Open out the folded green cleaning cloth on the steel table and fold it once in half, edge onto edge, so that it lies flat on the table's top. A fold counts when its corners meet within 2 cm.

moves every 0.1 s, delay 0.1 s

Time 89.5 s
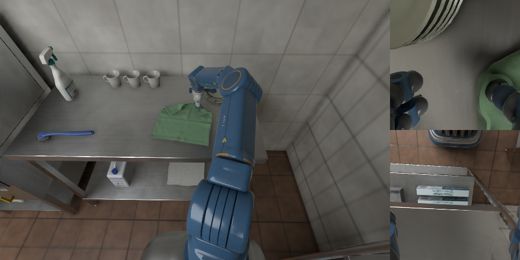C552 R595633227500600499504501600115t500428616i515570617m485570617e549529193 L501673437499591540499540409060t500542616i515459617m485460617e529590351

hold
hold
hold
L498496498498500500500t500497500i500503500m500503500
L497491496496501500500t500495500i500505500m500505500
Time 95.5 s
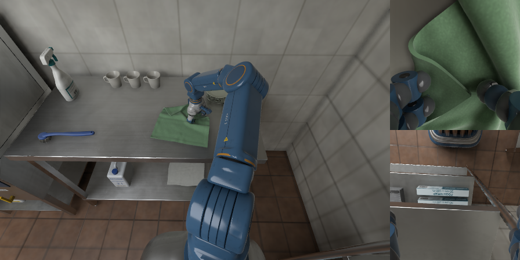C552 R595634227500600499504501600115t500428616i515570617m485570617e550529194 L499679409503600506440507420043t500533616i515468617m485468617e531584350

L503500505t500489500i500512500m500512500
L504500505t500498499i500502499m500502499
L503500503t500495498i500504499m500504499
L502500502t500495498i500504499m500504499
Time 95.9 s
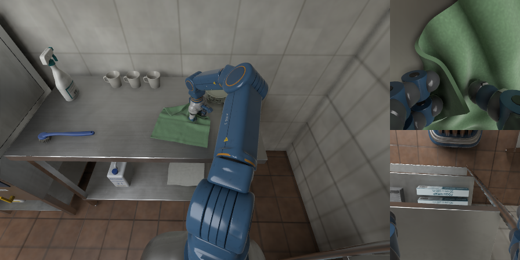C552 R595634227500600499504501600115t500428616i515570617m485570617e550529194 L501679410503600506440507420027t500525615i515475617m485476617e531585350

hold
hold
hold
hold
L500497500
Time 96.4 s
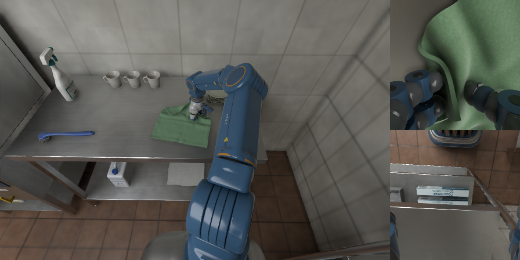C552 R595634227500600499504501600115t500428616i515570617m485570617e550529194 L501679411504600506440507420018t500520614i515479616m485480616e531585350

L500495500t500499500
L500493500i500501500
L500493501m500501500
hold
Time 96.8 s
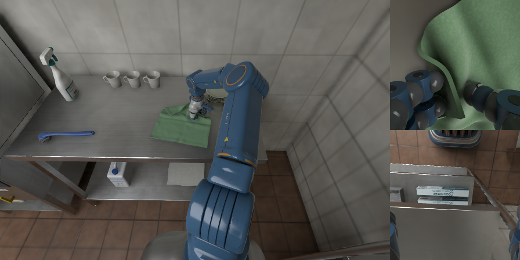C552 R595634227500600499504501600115t500428616i515570617m485570617e550529194 L501677411504600506440507420017t500519614i515480616m485480616e531584350

L500499500
Lt500499500i500501500
Lm500501500
Lt500502501i500499500m500499500
Lt500500501i500501500m500501500
Lt500499500
Lm500502500
Li500502499
Lt500507501i500495501m500495501
L500500503t500513501i500489501m500489501
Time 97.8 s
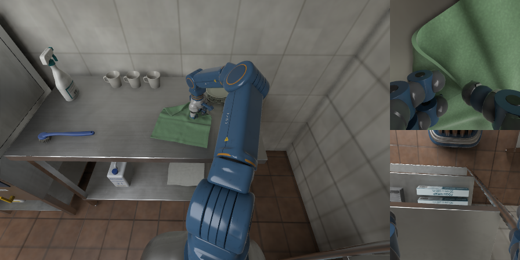C552 R595634227500600499504501600115t500428616i515570617m485570617e550529194 L501676411504600506440507420014t500518614i515482616m485482617e531583349

L500500505t500515501i500486501m500486501
L500500505
L500500505
L500501504
